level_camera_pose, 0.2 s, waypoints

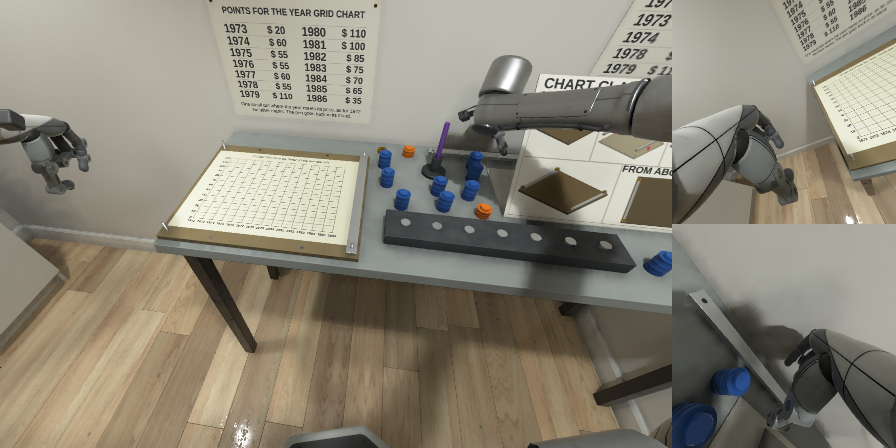R 432 429 691, 46 88 -10, 15 3 99, 50, tips 11 6 134, 16 97 135, 7 47 80, -11 44 71. L -463 332 415, 0 100 0, 11 0 -99, 21, tips 15 -25 122, 17 -77 124, 6 -47 80, -11 -44 71. Base. Camera 1275, 0 74 67, 100 0 0
R608607423546588490515503599050t500500500i500500500m500500500r500500500 L384583354500600500511500401021t500500500i500500500m500500500r500500500 B500500500

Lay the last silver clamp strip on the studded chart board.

R609614423546588490515503599050t500501500i500499500 Lm501500500
